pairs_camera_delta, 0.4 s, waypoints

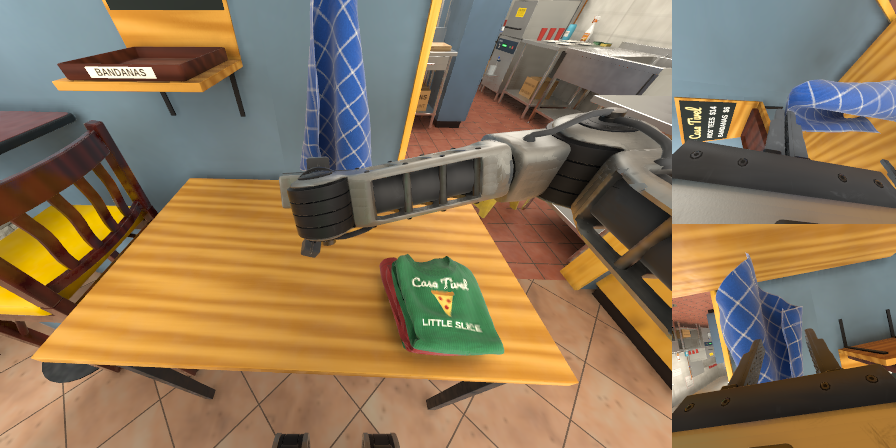R -33 -85 432, -9 -32 94, -100 7 -7, 54. L -11 -357 307, -22 -21 95, 22 94 26, 2. Base. Head 0 45. Camera 521, 0 -71 -71

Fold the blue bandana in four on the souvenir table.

R: position x=-1 y=+0 z=-1 rotation rx=+0.0 ry=-0.1 rz=-0.1 | L: position x=+0 y=-2 z=-1 grip=+1 | base forward=+0 left=+0 turn_left=+0.0
